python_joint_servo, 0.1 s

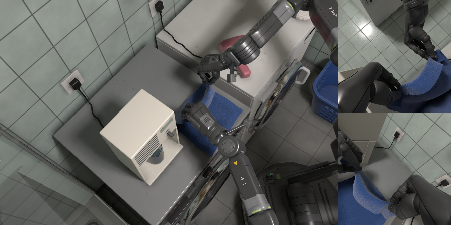R joints 103 82 -107 124 -128 66 -105, 430 -381 1006, 6 5 -100, 92 -39 4, 1, tips 13 34 125, 17 50 125, 4 49 125, -12 47 122, -28 49 109. L joints 66 1 -84 80 2 -25 61, 503 -267 1007, 42 -54 -73, -37 64 -68, 2, tips 14 -35 125, 22 -52 126, 3 -51 128, -13 -50 123, -28 -49 109. Torso joints 339. Camera 535 229 2001, 4 -45 -89, -99 8 -9
right.servo_j([1.791, 1.437, -1.876, 2.161, -2.239, 1.159, -1.834])
right.gripper.move(0.001)
right.move_thumb(0.013, 0.034, 0.125)
right.move_index(0.017, 0.050, 0.125)
right.move_middle(0.004, 0.049, 0.125)
right.move_ring(-0.012, 0.047, 0.122)
right.move_little(-0.028, 0.049, 0.109)
left.servo_j([1.156, 0.010, -1.469, 1.391, 0.036, -0.430, 1.061])
left.gripper.move(0.002)
left.move_thumb(0.014, -0.035, 0.125)
left.move_index(0.022, -0.052, 0.126)
left.move_middle(0.003, -0.051, 0.128)
left.move_ring(-0.013, -0.050, 0.123)
left.move_little(-0.028, -0.049, 0.109)
torso.move(0.339)

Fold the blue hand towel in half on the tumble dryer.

right.servo_j([1.718, 1.410, -1.907, 2.270, -2.367, 1.191, -1.665])
right.gripper.move(0.000)
right.move_thumb(0.017, 0.057, 0.116)
right.move_index(0.020, 0.036, 0.119)
right.move_middle(0.004, 0.045, 0.122)
right.move_little(-0.028, 0.050, 0.109)
left.servo_j([1.232, 0.101, -1.586, 1.531, 0.205, -0.510, 1.026])
left.gripper.move(0.000)
left.move_thumb(0.017, -0.060, 0.116)
left.move_index(0.020, -0.037, 0.120)
left.move_middle(0.005, -0.042, 0.123)
left.move_ring(-0.012, -0.047, 0.122)
left.move_little(-0.028, -0.050, 0.109)
